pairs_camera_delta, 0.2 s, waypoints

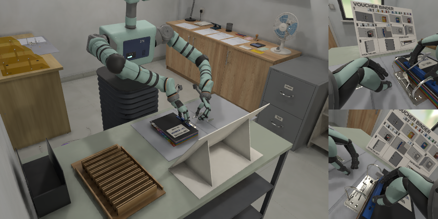R 104 51 1341, 15 78 61, 54 45 -71, 31, tips 13 13 104, 17 60 106, 3 53 105. L 188 40 1393, -59 81 1, -59 -45 67, 13, tips 13 -26 105, 18 -52 105, 4 -53 105. Base. Camera 1601, 3 -85 -53

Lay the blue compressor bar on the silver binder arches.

R: position x=+0 y=+0 z=+0 grip=-1 thumb thumb_x=+0 thumb_y=-1 thumb_z=+0 index index_x=+0 index_y=+1 index_z=+0 middle middle_x=+0 middle_y=+1 middle_z=+0 | L: position x=+0 y=+0 z=+0 grip=+1 thumb thumb_x=+0 thumb_y=+0 thumb_z=+0 index index_x=+0 index_y=+0 index_z=+0 middle middle_x=+0 middle_y=+0 middle_z=+0 | base forward=+0 left=+0 turn_left=+0.0
